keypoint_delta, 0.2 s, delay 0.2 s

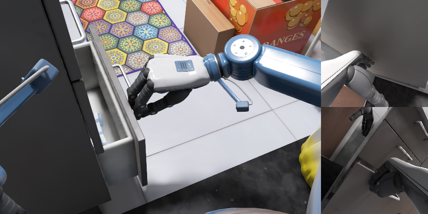R -40 579 420, -56 82 -9, -82 -57 -12, 0, tips 21 58 176, 34 73 177, 9 71 177, -14 59 86, -31 57 78. L -243 382 126, 0 100 0, 93 0 -37, 136, tips 21 16 175, 30 -149 177, 6 -149 178, -18 -150 173, -40 -147 146. Camera 911, 1 80 60, 100 -2 0

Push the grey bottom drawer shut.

R438499472498500500498500500t500503499i499498500m500502501r500500500l501500500 L500500500
